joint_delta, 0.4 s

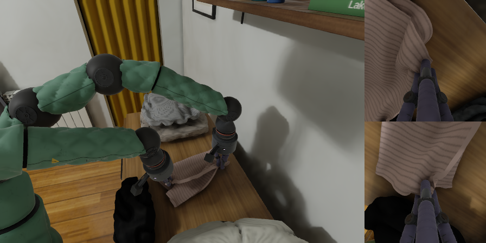R joints -60 77 2 54 -3 51 -49, 356 477 88, -1 27 -96, 94 34 9, 8. L joints 42 36 10 60 -17 62 74, 488 639 89, 0 0 -100, 94 34 0, 7. Torso joints 201. Camera 632 164 645, -44 67 -59, 85 53 -3

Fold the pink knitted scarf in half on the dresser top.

R507526491469482506505497 L497506499494499502502499
